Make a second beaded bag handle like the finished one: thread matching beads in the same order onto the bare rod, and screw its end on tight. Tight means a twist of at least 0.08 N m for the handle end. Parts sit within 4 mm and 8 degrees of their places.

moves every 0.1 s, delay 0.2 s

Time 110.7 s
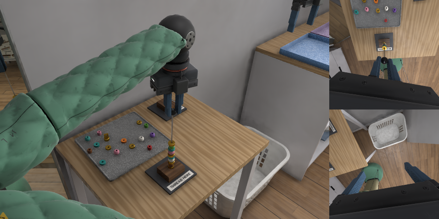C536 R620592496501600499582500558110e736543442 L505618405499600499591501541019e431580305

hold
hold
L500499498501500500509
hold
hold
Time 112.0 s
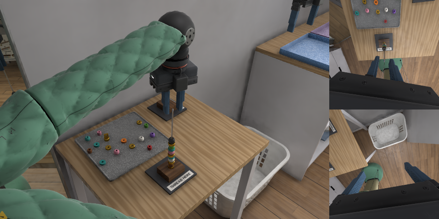C536 R620592496501600499582500558110e736543442 L505613406499600500591501541028e431578305

L470507523e499509510
L468523525e498514511
L471531524e497517511
L475536521
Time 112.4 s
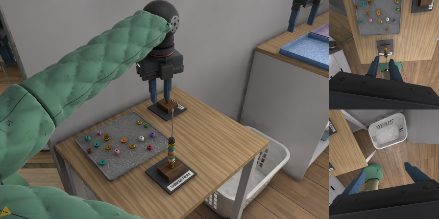C536 R620592496501600499582500558110e736543442 L493615416500600500591500541028e431580307

L478536518
L478539516
L479539515e498519510
L480542515
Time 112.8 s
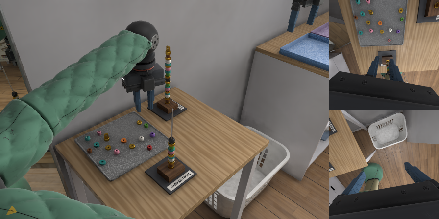C536 R620592496500600499582500558110e736543442 L483631425500600500591501541028e429589311

L483542514
L485544512
L487544510e499520511
L490539507
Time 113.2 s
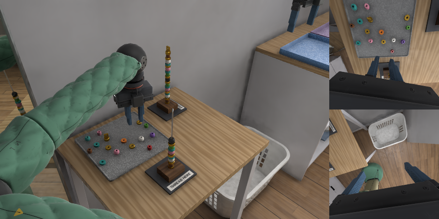C536 R620592496501600499582500558110e736543442 L475651432500600500591501541028e428598314

L493533504
L496527502
L498519501
L499513500
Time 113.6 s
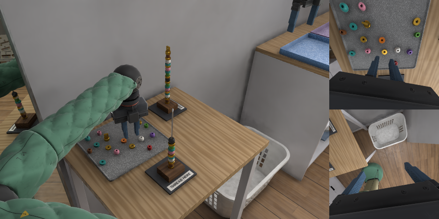C536 R620592496501600499582500558110e736543442 L472666434499600500591501541028e428604315

L499507499
hold
L500499499
hold
